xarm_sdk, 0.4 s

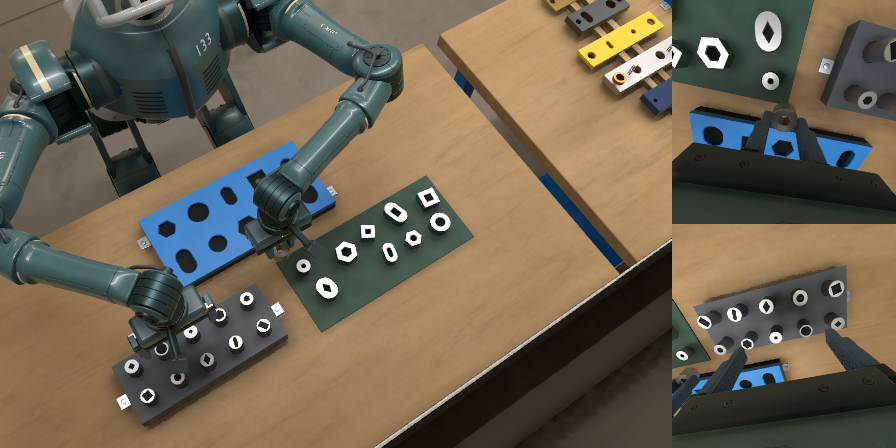R 534 -220 141, 0 0 -100, 1 -100 0, 110. L 466 16 89, 0 0 -100, 1 -100 0, 34. Base. Camera 882 -210 1253, -31 27 -91, 53 84 6
right.set_servo_cartesian([534.1, -220.1, 140.8, 180.0, 0.2, 0.5])
right.set_gripper_position(850)
left.set_servo_cartesian([465.6, 15.7, 89.2, -179.8, -0.3, 0.6])
left.set_gripper_position(265)
base.move(0.0, 0.0, 0.0)

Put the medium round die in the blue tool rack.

right.set_servo_cartesian([534.0, -220.2, 140.9, 180.0, 0.2, 0.5])
left.set_servo_cartesian([406.6, -42.8, 90.2, -179.9, -0.1, 0.6])
left.set_gripper_position(0)
base.move(-0.2, 0.1, 0.0)
